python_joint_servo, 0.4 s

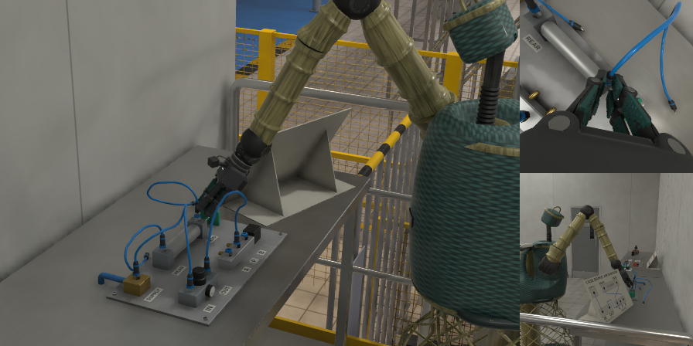R joints 148 -11 -2 124 -45 17 46, 739 -160 100, 58 10 -81, 17 -99 0, 13. Torso joints 638. Base. Camera 526 1764 1036, 3 -92 -40, -100 -5 3
arm.servo_j([2.589, -0.198, -0.040, 2.162, -0.786, 0.305, 0.799])
arm.gripper.move(0.013)
torso.move(0.638)
base.move(0.000, 0.000, 0.000)

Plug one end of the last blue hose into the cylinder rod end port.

arm.servo_j([2.569, -0.159, -0.021, 2.142, -0.818, 0.263, 0.802])
arm.gripper.move(0.000)
